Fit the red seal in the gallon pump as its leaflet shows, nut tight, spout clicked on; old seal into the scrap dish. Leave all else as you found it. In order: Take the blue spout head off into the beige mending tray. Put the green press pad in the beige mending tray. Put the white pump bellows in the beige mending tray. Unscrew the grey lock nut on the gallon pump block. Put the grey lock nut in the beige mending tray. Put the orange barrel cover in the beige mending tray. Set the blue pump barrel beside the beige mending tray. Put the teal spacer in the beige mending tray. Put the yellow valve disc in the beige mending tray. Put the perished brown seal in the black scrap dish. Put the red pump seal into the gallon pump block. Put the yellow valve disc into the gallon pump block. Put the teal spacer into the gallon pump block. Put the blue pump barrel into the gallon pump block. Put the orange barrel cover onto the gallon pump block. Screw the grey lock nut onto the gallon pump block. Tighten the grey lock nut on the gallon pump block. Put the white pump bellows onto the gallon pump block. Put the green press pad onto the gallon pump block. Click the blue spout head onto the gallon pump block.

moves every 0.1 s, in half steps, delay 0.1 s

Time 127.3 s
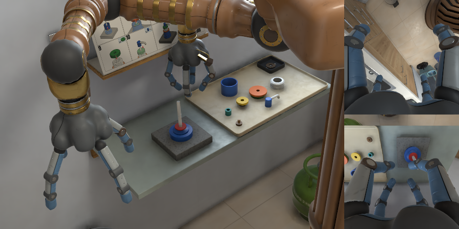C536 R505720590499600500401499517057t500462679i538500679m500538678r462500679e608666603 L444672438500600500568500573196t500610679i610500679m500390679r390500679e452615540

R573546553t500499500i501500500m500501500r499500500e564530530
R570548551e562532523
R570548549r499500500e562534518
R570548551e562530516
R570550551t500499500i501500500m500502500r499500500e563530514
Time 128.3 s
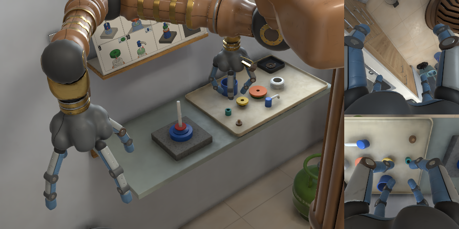C536 R543748619500600500401500517062t500460679i540500679m500541679r460500679e647684612 L444672437500600500568500573196t500610679i610500679m500390679r390500679e452614539

R550536539
R534532523e521506502
R515524508
R504510501
R503502497
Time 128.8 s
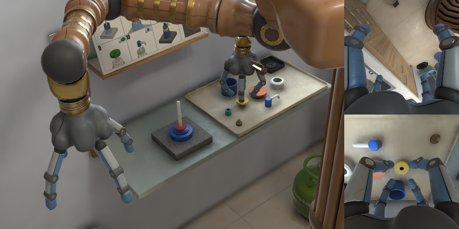C536 R550756625500600500401500517062t500459679i541500679m500541679r459500679e654687612 L444672437500600500568500573196t500610679i610500679m500390679r390500679e452615539

hold
hold
R502506499
R502514499
R503522497
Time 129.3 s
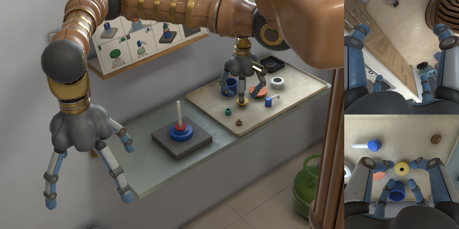C536 R550758625500600500401500517062t500459679i541500679m500541679r459500679e654688612 L444672437500600500568500573196t500610679i610500679m500390679r390500679e452615539

R503526497
R503522497
R501512497
R502508499
R502506499t500503500i498500500m500498500r503500500
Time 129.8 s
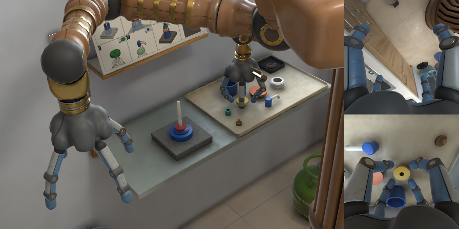C536 R550763625500600500401501517062t500459679i541500679m500541679r459500679e654690610 L444672437500600500568500573196t500610679i610500679m500390679r390500679e452615539

Rt500508500i492500500m500492500r508500500
R502500499t500511500i489500500m500489500r512500500
Rt500502499i497500499m500497499r504500499
Rt500505498i492500497m500492497r508500497
Rt500501500i500499500m501500500r501500500
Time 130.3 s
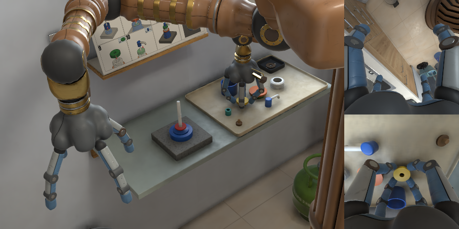C536 R550764625500600500401500517046t500467678i533500678m500533678r468500678e654690610 L444672437500600500568500573196t500610679i610500679m500390679r390500679e452615539

Rt500503500i496500499m500496499r505500499
R501496497t500506498i491500497m500492497r509500497
R501484496t500508497i488500495m500488495r512500495
R496470493
R476456478m500490496
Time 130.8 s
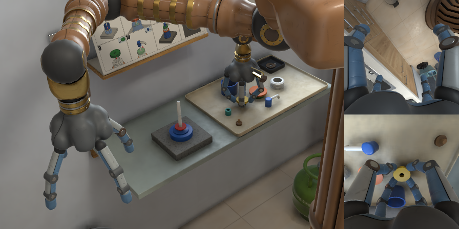C536 R549761624500600500402500517042t500470678i531500678m500531678r470500678e653689610 L444672437500600500568500573196t500610679i610500679m500390679r390500679e452615539

R455444462i489501496e450472509
R441436453
R439432452
R438432450
R439432452
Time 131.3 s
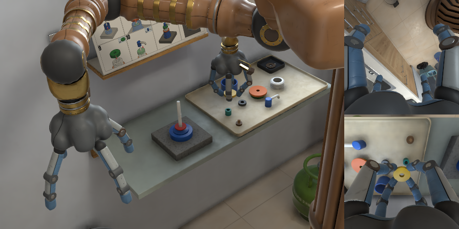C536 R534744612500600500402500517042t500470678i531500678m500531678r470500678e638682611 L444672437500600500568500573196t500610679i610500679m500390679r390500679e452615539

R440434450e429460495
R438434448e426456492
R435436447e424458484
R433442446e422460478
R430450442e420460471
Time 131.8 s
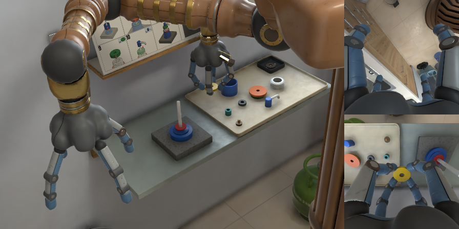C536 R517728600501600500402501517042t500470678i531500678m500531678r470500678e622673609 L444672437500600500568500573196t500610679i610500679m500390679r390500679e452614539

R427460441e419462462
R424472438e417464455
R423484436e418466446
R432492444e429472447
R446498454e443478453
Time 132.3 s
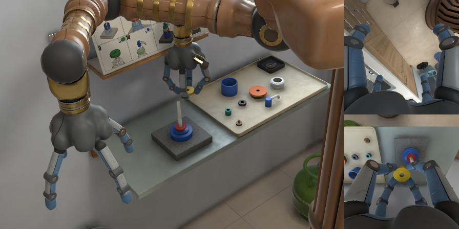C536 R494720581501600500402501517042t500470678i531500678m500531678r470500678e597661595 L444672437500600500569500573196t500610679i610500679m500390679r390500679e452614540

R469510474
R489514491
R501512497
hold
hold
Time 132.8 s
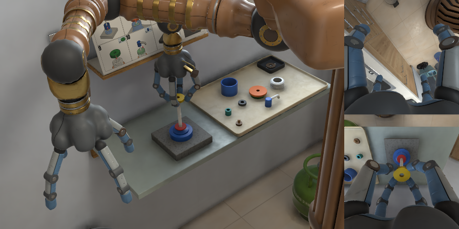C536 R490723578501600500401501517042t500470678i531500678m500531678r470500678e593661591 L444672438500600500569500573196t500610679i610500679m500390679r390500679e452614540

hold
R503504497
R504508499
R504512499
R504514499
